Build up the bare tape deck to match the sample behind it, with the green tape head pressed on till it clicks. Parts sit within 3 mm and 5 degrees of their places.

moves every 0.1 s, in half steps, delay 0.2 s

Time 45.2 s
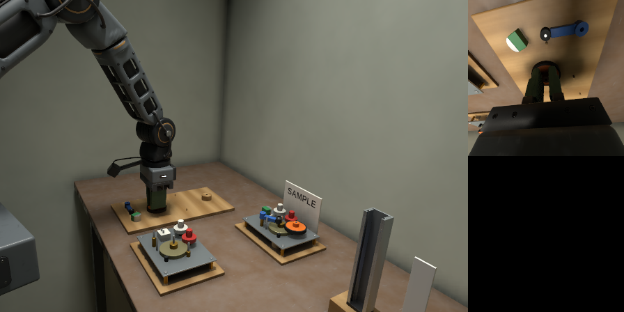C518 R457599452500600500446500584013e426482411

R500450500500502500500
R502446494498504499500
R509452480498508499500
R519458464500512500500
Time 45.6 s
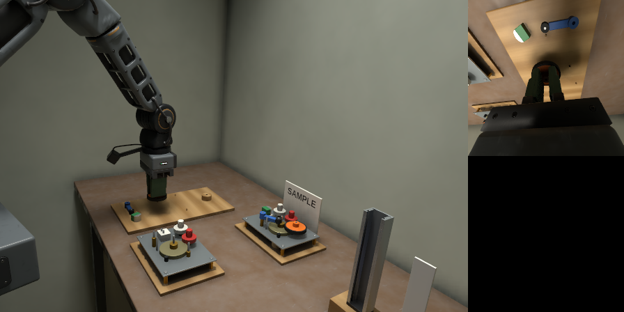C518 R457590452500600500447500585013e423477407

R527472448500514500500
R530486439500516500500
R532496433500516500500
R533498429500516500500
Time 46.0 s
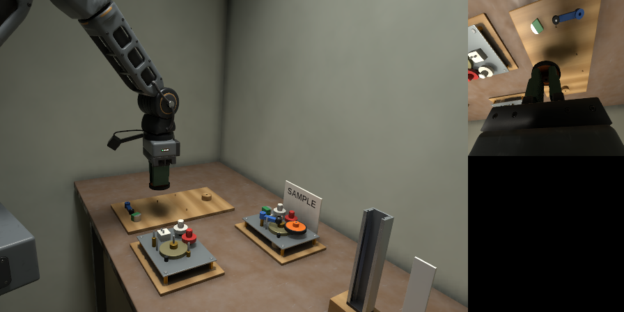C518 R461581445500600500453500588013e421471400

R534496427500516500500
R534496427498516499500
R536496428498518499500
R533498429500518500500
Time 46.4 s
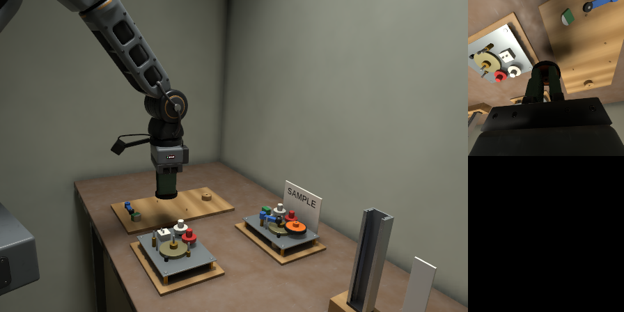C518 R468581431500600501464499593013e424469393

R533498431500516500500
R532496433498516499500
R531496437498514499500
R528498440500514500500
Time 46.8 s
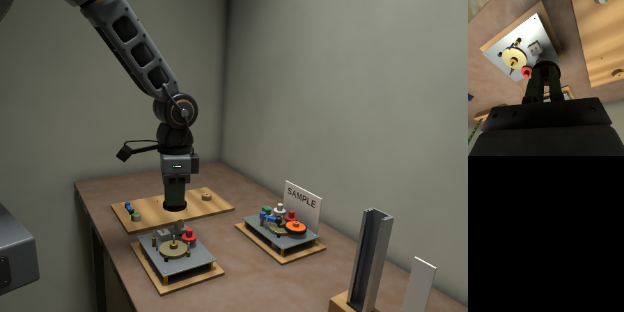C518 R475580416500600501476499597013e426467386

R527502442500510500500
R525504447500506500500
R520516462
R513526475
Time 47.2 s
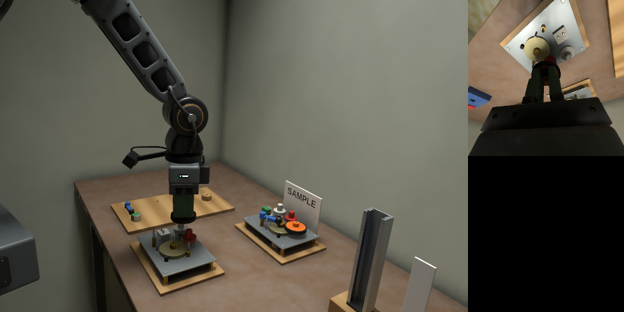C518 R481580402500600501486499599013e429467380

R507530487
R501528496
R500520500
R500512500
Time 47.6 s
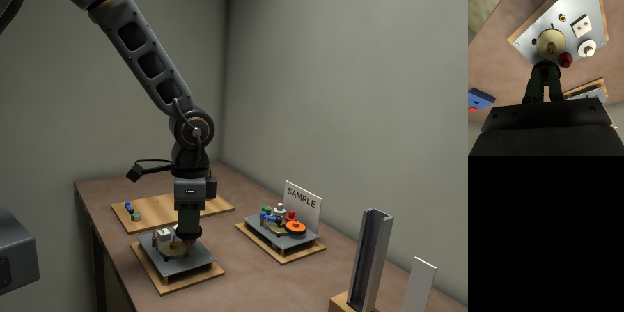C518 R485585396500600500487500599013e434470379

R500506500
hold
hold
hold
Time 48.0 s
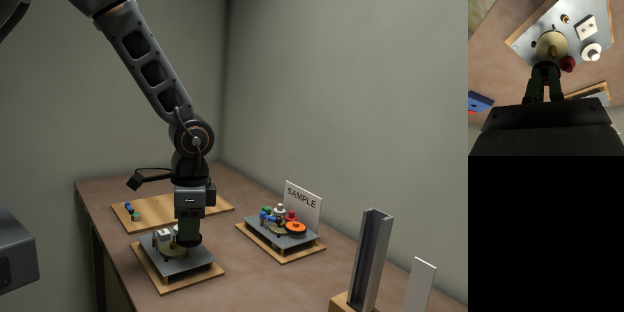C518 R485587396500600500487500599013e435471379

R500500500
R500502500
R500506500
R500508500
R500508500
R500506500
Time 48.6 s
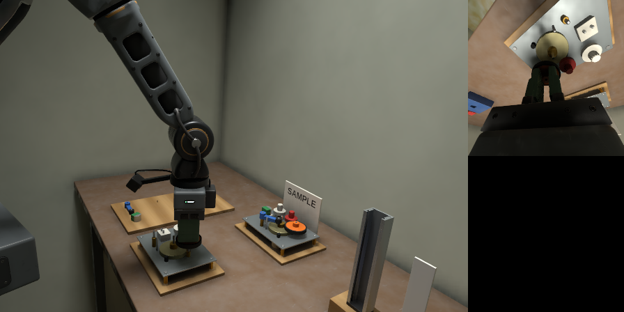C518 R484588396500600500487500599013e435471379

R500506500
R500504500
R500502500
hold
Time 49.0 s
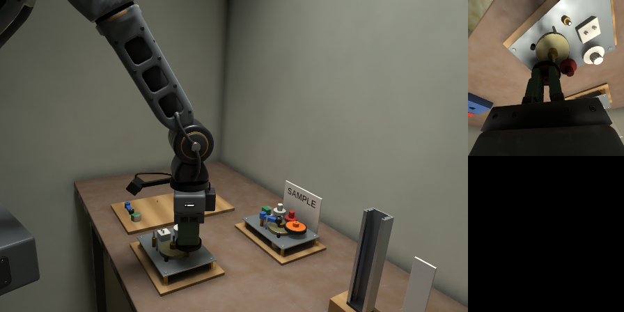C518 R484590396500600500487500599013e436472380

hold
R500502500
R500506500
R500508500
R500510500
R500508500
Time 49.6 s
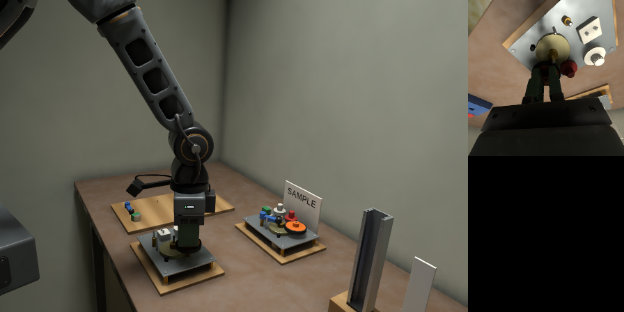C518 R484591396500600500487500599013e437472380

R502506501
hold
R500502500
hold
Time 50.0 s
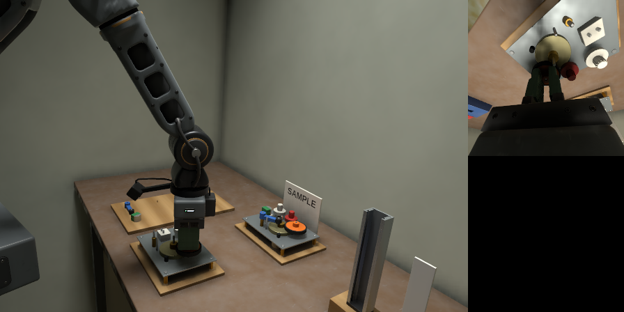C518 R485592396500600500487500599013e438473380

R500500500
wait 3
R500502500
R501504498
R501504498
R500502500
hold
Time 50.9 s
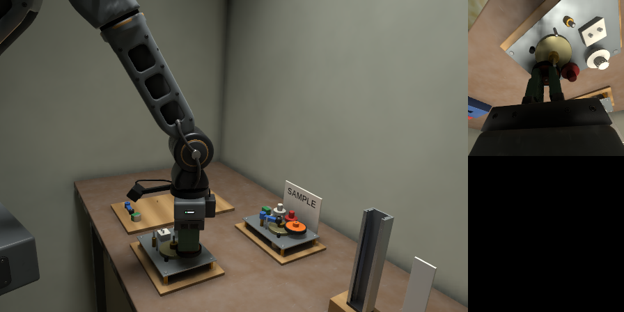C518 R485593396500600500486500599013e438474380

hold
R500502500500500500515
R500502500500500500509
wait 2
R500500500
hold
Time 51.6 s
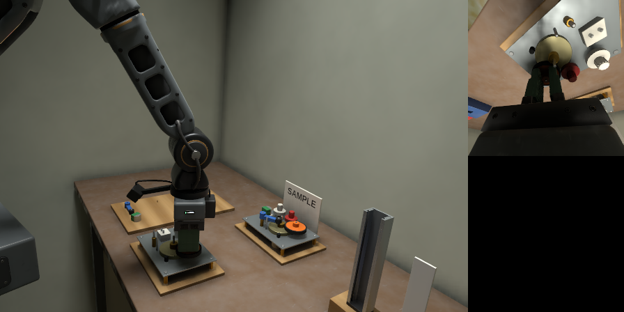C518 R485593396500600500487500599018e439474380

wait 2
R500496500
R500488500
R500478500
R500468500
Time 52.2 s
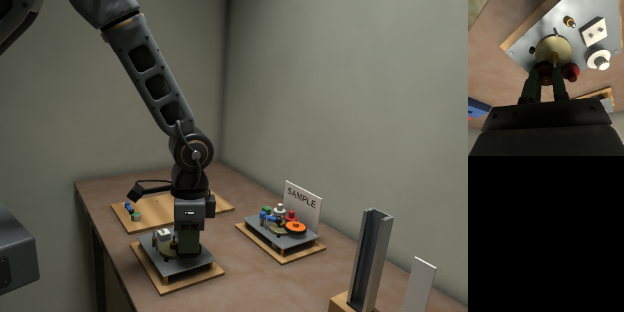C518 R485593396500600500487500599022e438474380

R497458501
R496452505
R483456519499504502500
R468468536499510502500
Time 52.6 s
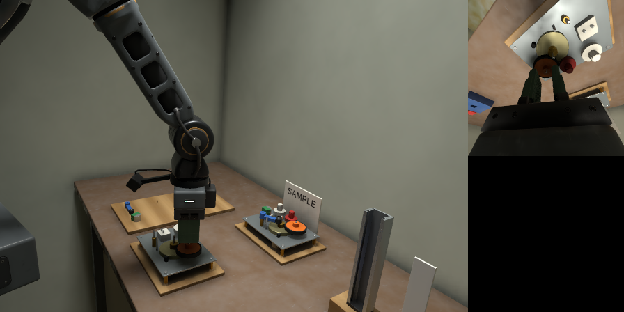C518 R485586396500600500487500599022e434470379

R457484549500520500500
R452498557500528500504
R447504560500534500500
R446506564500536500506
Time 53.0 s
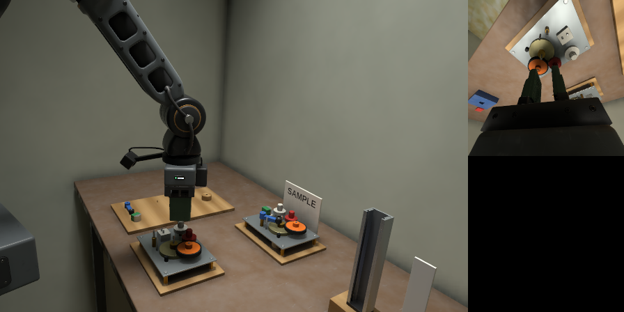C518 R477579404500600500497500600022e426466382

R444506563500538500500
R445506565500538500500
R445506565502538501500
R446508564502536501505
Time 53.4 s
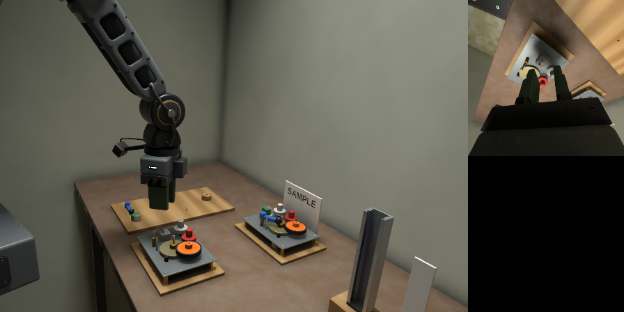C518 R467580416500600500520500598028e422465386

R446508562502536501500
R449508560500534500500
R454518552500530500500
R465532541502526501503
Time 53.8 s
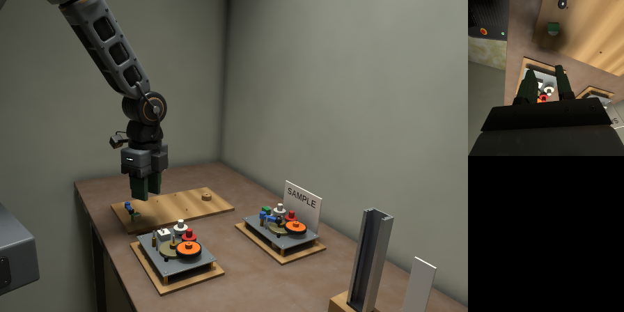C518 R455582430500600500546500589033e418465392

R479544524501516503500
R492548512
R499544504
R499536502
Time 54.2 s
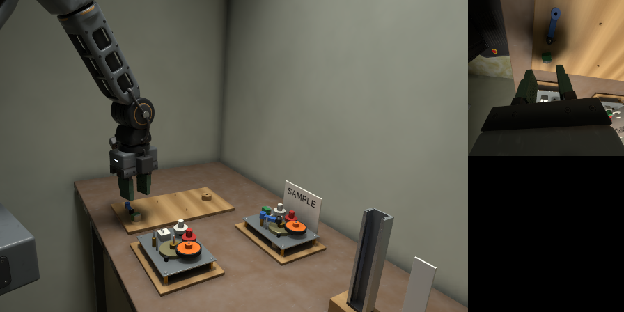C518 R448588438500600500561500579036e418469400

R500526500
R500516500
R502508501
hold
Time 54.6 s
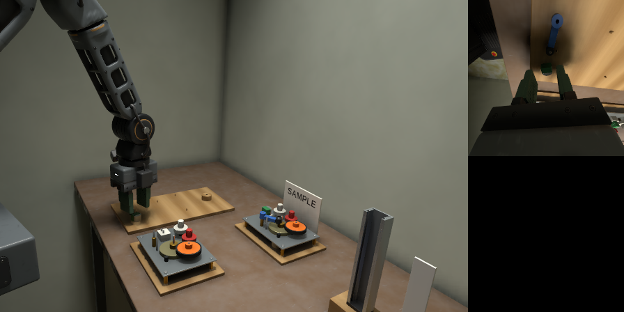C518 R447596439500600500561501579036e421473404

hold
hold
R501502498
R501508498500500500497
R500512500
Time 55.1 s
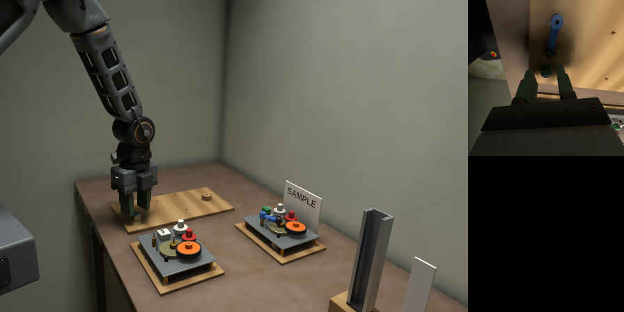C518 R448597439500600500561500579036e421474405

R500516500
R500516500
R500516500501500498495
R500512500
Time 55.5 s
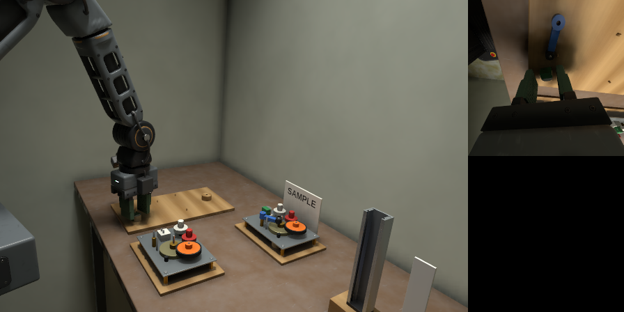C518 R448600439500600500561500579033e422476406

R500508500500500500500
hold
R500502500
hold
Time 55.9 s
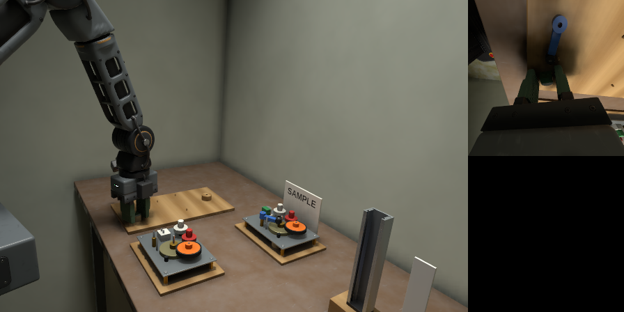C518 R448602439500600500561500579030e423477408

R500500500500500500470
hold
hold
hold
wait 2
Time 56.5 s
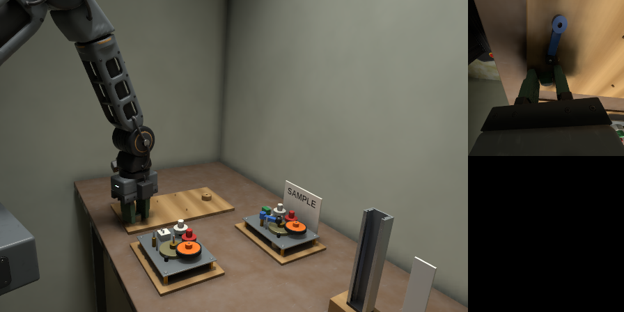C518 R448602439500600500561500579024e423477408

hold
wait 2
R500496500
R500490500
R500486500
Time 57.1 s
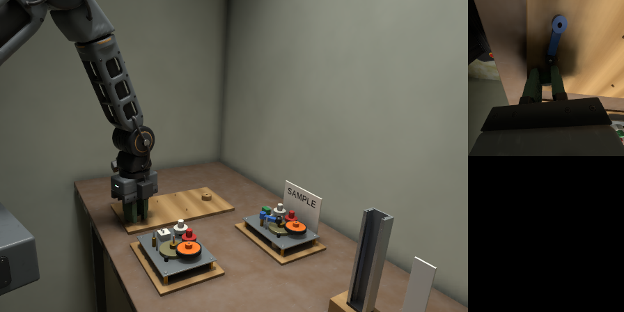C518 R448602439500600500561500579019e423477408

R502482501
R502478501
R500476500500498500500
R498472499500496500500
